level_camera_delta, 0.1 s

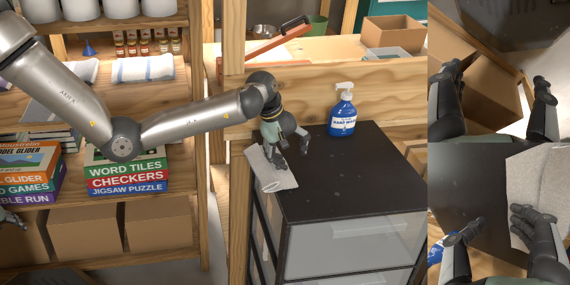R 198 661 868, 40 91 6, -90 41 -13, 42, tips 0 -32 145, 23 28 146, 0 29 146, -23 28 146. L -790 1134 1027, 5 100 8, -76 9 -64, 126, tips 0 75 145, 23 -74 147, 0 -74 147, -23 -74 147. Camera 1571, -1 58 82, 100 1 0

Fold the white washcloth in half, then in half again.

R481504498499501500505t500501500i500505501m500505501r500506501 L500500500
